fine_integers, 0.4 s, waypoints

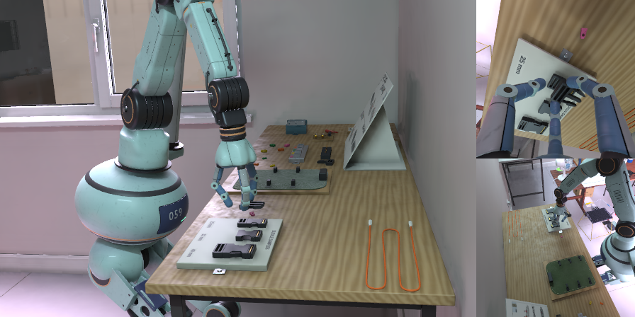R 358 -193 70, 5 2 -100, 96 27 5, 41, tips 0 -27 147, 26 14 147, -26 13 147. Base. Camera 989 -1335 482, -47 85 -23, 88 47 -5
35771,-19318,6997,18849,24742,691,4065,0,-2657,14650,2603,1369,14711,-2568,1349,14710,0,0,0

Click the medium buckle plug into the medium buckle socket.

34021,-25872,5844,18508,24946,604,2579,0,-2678,14656,800,1170,14111,-817,1150,14161,0,-4,0
